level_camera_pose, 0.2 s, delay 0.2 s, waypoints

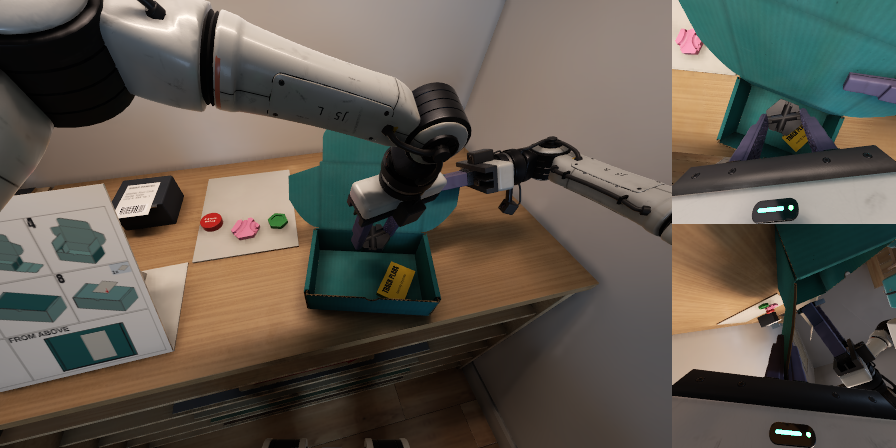R 146 344 394, -97 22 -7, -5 -51 -86, 3. L 71 382 307, -10 97 22, 90 0 43, 59. Base. Head 0 49. Camera 497, 0 75 66, 100 0 0
R536586349403522493495449414003 L518595327490597522590500543059 B500500500 E500500

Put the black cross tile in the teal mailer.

R537586349403522493495449414000 L517610327490597522590500543049
